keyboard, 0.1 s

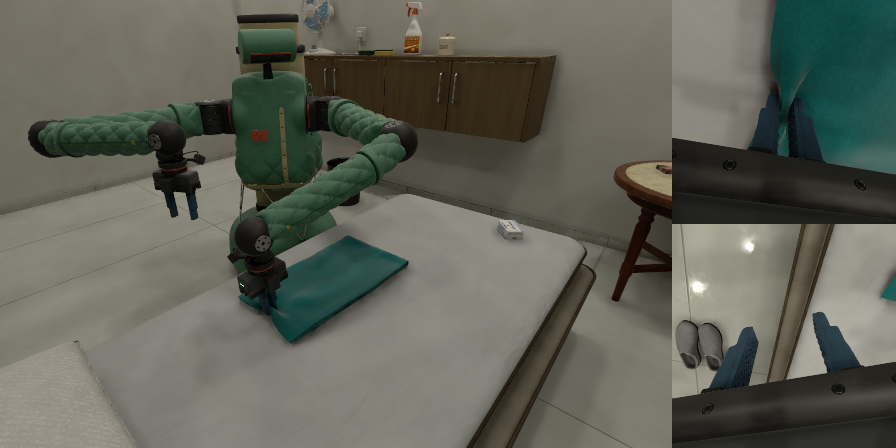R -426 415 930, 0 100 0, 95 0 -30, 55. L -178 594 744, 6 100 5, 70 -7 71, 10. Camera 614, -1 44 90, 100 2 0

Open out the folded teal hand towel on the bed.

L> x5
